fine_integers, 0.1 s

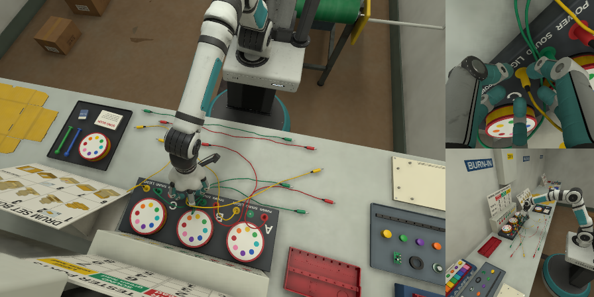R 685 -70 81, 28 -4 -96, 95 -12 28, 40, tips 0 -26 147, 25 -8 146, 19 26 147, -15 22 146, -25 -8 147. Base. Camera 808 116 819, -37 -15 -92, -24 97 -6
68475,-6983,8099,21899,19211,2776,4039,0,-2639,14674,2527,-820,14646,1874,2558,14738,-1538,2156,14633,-2529,-826,14652,0,0,0

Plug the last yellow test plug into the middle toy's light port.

66897,-6766,8372,21913,19223,2763,3770,0,-2676,14674,2552,-816,14638,1619,2203,14686,-1580,2200,14644,-2545,-811,14645,0,2,4
